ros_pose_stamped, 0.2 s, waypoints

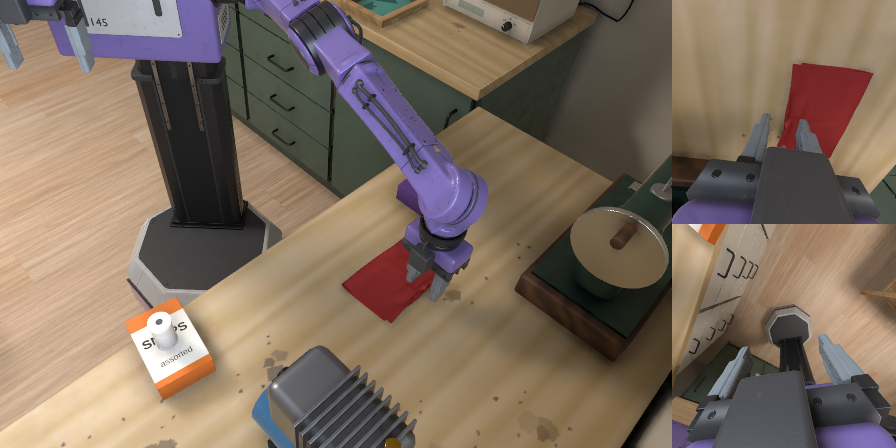R 419 -11 322, 0 0 -100, 0 -100 0, 94. L 597 570 46, 0 0 -100, -73 -69 0, 39. Camera 1099 400 763, -66 2 -75, -2 100 4
right_pose: {position: {x: 0.4195, y: -0.0110, z: 0.3216}, orientation: {x: 1.000, y: 0.000, z: 0.000, w: 0.000}}
right_gripper: {position: 0.0940}
left_pose: {position: {x: 0.5975, y: 0.5698, z: 0.0460}, orientation: {x: 0.918, y: -0.395, z: 0.000, w: 0.003}}
left_gripper: {position: 0.0390}

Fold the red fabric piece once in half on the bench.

right_pose: {position: {x: 0.4188, y: -0.0119, z: 0.3217}, orientation: {x: 1.000, y: 0.000, z: 0.000, w: 0.000}}
left_pose: {position: {x: 0.5829, y: 0.5610, z: 0.0887}, orientation: {x: 0.918, y: -0.396, z: 0.000, w: 0.003}}
left_gripper: {position: 0.0490}
